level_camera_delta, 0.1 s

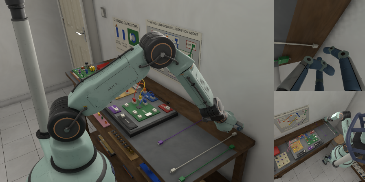R 396 711 848, 57 74 35, 63 -67 39, 31, tips 0 28 103, 18 10 147, -18 11 146. Base. Camera 758, -4 49 87, 100 8 0

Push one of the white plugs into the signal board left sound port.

R503520501500498500501i500500500m500500500 B500500500
